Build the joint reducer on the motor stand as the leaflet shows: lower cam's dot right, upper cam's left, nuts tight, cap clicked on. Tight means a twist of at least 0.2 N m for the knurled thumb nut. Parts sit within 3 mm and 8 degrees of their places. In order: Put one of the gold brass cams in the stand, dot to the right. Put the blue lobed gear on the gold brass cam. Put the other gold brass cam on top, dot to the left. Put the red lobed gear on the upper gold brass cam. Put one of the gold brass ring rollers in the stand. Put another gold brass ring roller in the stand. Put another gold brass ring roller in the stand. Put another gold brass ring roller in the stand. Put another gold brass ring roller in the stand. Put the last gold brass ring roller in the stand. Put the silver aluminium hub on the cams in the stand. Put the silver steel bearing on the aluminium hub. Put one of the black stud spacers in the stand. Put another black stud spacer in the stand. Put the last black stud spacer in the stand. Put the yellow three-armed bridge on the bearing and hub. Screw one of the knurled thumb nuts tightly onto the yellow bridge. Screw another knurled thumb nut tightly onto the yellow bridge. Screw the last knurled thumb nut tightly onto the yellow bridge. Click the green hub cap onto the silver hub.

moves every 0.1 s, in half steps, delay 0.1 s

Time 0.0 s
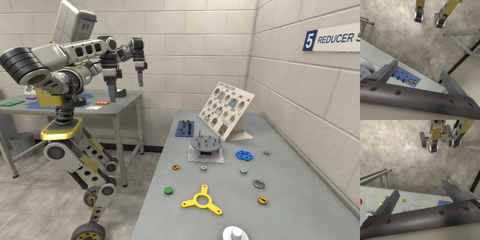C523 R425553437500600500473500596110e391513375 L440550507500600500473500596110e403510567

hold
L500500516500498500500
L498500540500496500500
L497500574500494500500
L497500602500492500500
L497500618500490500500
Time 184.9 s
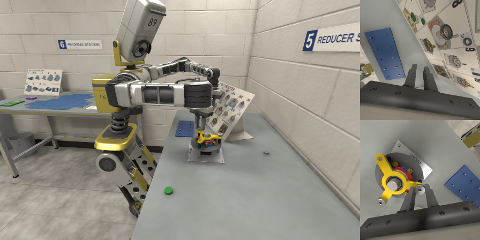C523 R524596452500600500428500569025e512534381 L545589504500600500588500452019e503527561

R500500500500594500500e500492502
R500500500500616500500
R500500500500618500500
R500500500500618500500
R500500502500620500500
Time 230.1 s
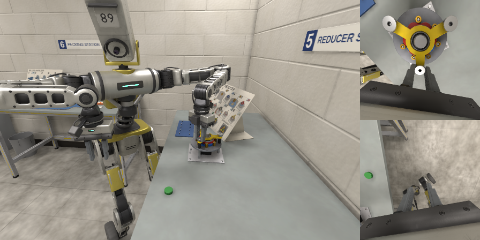C523 R430589375500600500401500483034e361529354 L521597424500600500551500414024e554532487

L500500498500618500500e500500498
L500500498500618500500
L500500498500618500500
L500500498500618500500e500496500
L500500498500618500500
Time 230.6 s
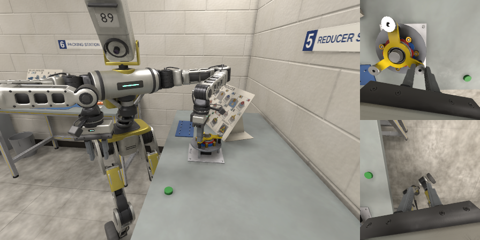C523 R430589375500600500401500483034e361529354 L521597424500600500437500422024e554532487

L500500498500620500500
L500500498500620500500
L500500498500618500500e500500498
L500500498500618500500
L500500498500618500500
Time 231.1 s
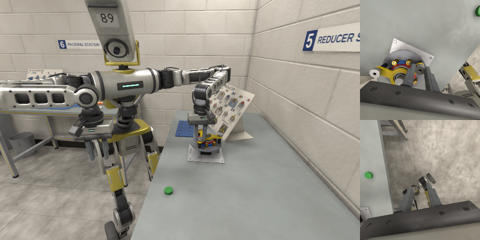C523 R430589375500600500401500483034e361529354 L522597424500600501401500511024e554532487

L500500498500618500500e500496500
L500500498500620502500
L500500498500620502500
L500500498500618500500
L500500498500618500500e500496500
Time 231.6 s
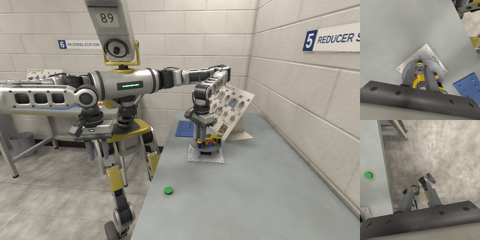C523 R430589375500600500401500483034e361529354 L522597424500600500466500594024e554533487

L500500498500618500500
L500500498500618500500
L500500498500620502500
L500500498500620502500e500498500
L500500500500620500500
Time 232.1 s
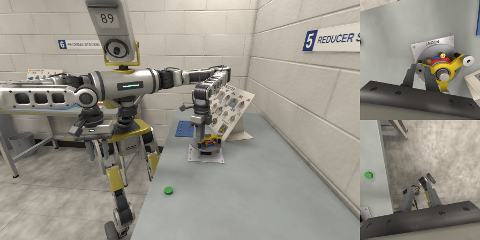C523 R430589375500600500401500483034e361529354 L522597424500600500576500565025e554532487

L498500500500622500500
L498500500500622500500
L500500500500612500500e500498500
L500500500500572500500
L500500500
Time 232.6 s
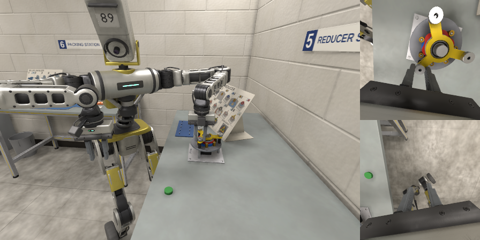C523 R430589375500600500401500483034e361529354 L521597423500600500596500473025e554532487

hold
hold
L500500500500500500514
L500500500500500500509
hold
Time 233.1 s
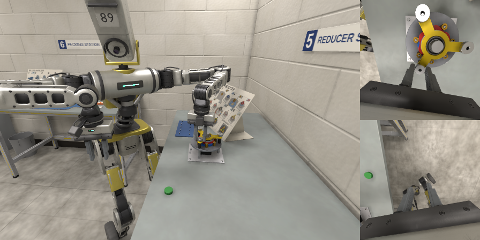C523 R430589375500600500401500483034e361529354 L521597423500600500596500472034e554533487

hold
L500488500
L498464496
L484462474500492500512
L461484438500480500500
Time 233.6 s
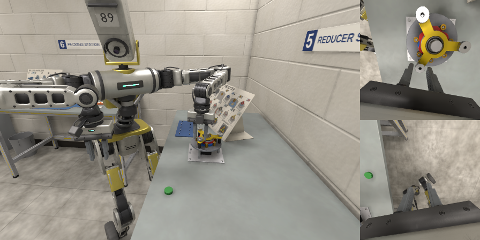C523 R430589375500600500401500483034e361529354 L520591421500600500597500474045e554530485

L445512415500474500500e485490390
L441534407500472500500
L443544407500470500500
L443550407500470500500
L441552409498472500500
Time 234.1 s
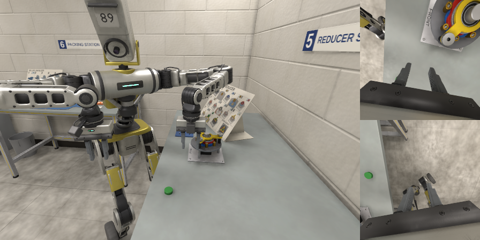C523 R430589375500600500401500483034e362529354 L507598399500600501600500497046e547532454

L443552409498472500500
L445552411498472500500
L447550413498472500500
L457546431498478500500
L473542458498486500500
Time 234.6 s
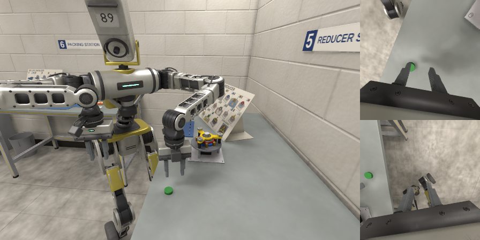C523 R430589375500600500401500483034e361529354 L491612375500600501597500523046e530542432

L490530482
L500514494
hold
hold
hold
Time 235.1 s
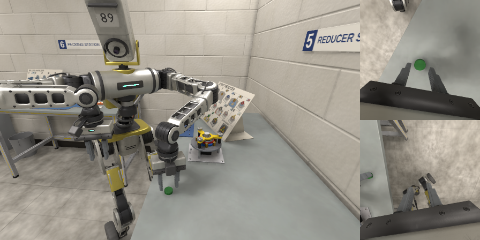C523 R430589375500600500401500483034e361529354 L489617372500600500596500527046e528544430

L500500500
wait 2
L498512502
L496522504
L498524502
L500520500e494502494
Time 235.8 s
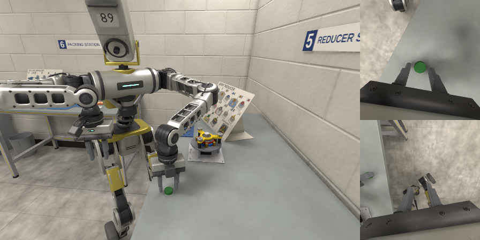C523 R430589375500600500401500483034e361529354 L489621372500600500596500527046e528546430

L500512500e496500496
hold
hold
L500500500500500500475
hold
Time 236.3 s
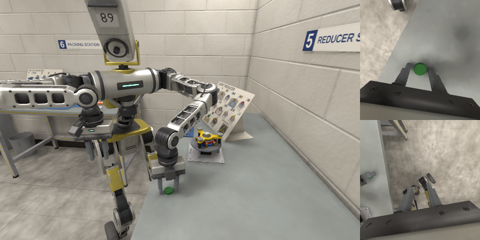C523 R430589375500600500401500483034e361529354 L489622372500600500596500527040e527546429

hold
hold
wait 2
L504480508500498500500
L514458522500496500500
L533444548500494500500
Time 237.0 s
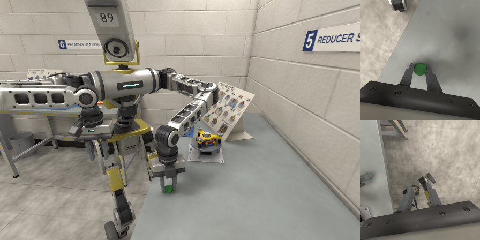C523 R430589375500600500401500483034e361529354 L490618374500600500596500528031e530543431

L549444573500490500500
L557442585502488500500
L559440589502488500500
L557440589502488500500
L559442591502486500500
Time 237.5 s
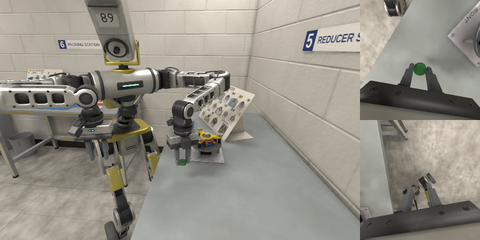C523 R430589375500600500401500483034e361529354 L504602396500600499592500538031e547533454

L561446591502486500500
L561450593502486500500e529474614
L563462597502486500500
L565476599502486500500
L565488599502486500500
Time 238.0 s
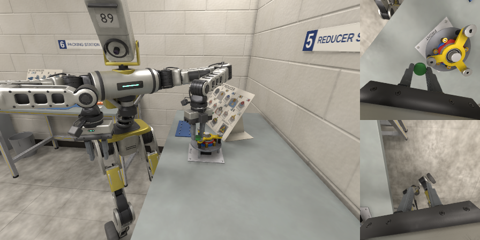C523 R430589375500600500401500483034e361529354 L521590422500600499587500550031e554529486

L559494591502488500500
L541508566502492500500
L524518536502496500500
L512516514
hold
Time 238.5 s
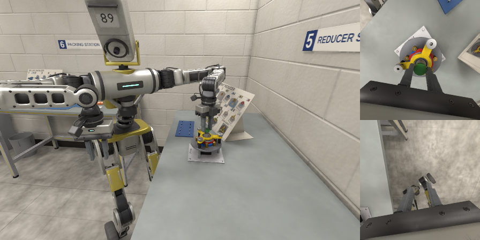C523 R430589375500600500401500483034e361529354 L531592437500600500583500556031e552534505

hold
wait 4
L502506500
L504512498
L502512498
L500510500
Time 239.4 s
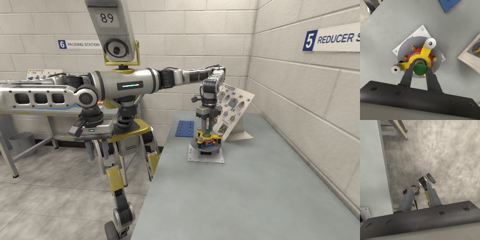C523 R430589375500600500401500483034e361529354 L531594436500600500583500556031e552534505

L500512500
L500514500
L500516500
L500516500498500500500
L500518500
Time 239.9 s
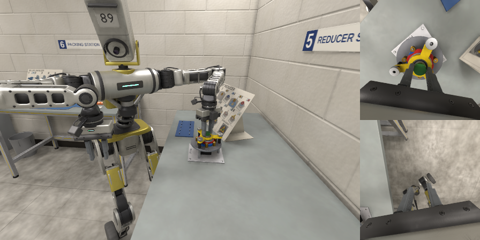C523 R430589375500600500401500483034e361529354 L531596437500600499583500556031e552535505

hold
hold
L500508500
L500500500
L500496500
L498494500
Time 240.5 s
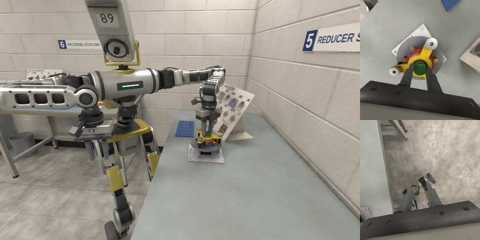C523 R430589375500600500401500483034e361529354 L531596437500600500583500556031e552535506

hold
L500496500
hold
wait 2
L500502500
L500506500500500500514
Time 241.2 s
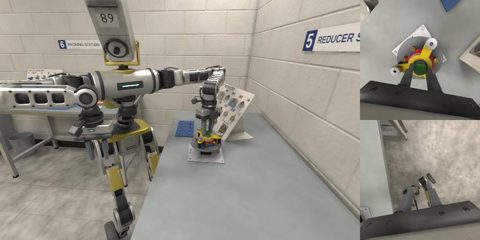C523 R430589375500600500401500483034e361529354 L531595437500600500583500556031e552535506

L500506500500500500509
hold
hold
L500496500
L500478498
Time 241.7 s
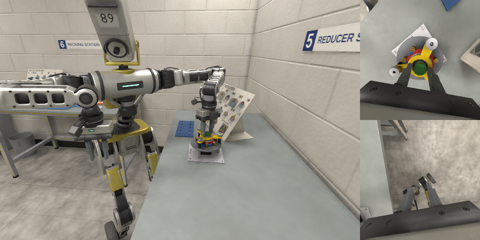C523 R430589375500600500401500483034e361529354 L531595437500600500583500556040e552535506

L500460490e500480486
L501462456
L503474420
L503488398
L503498392
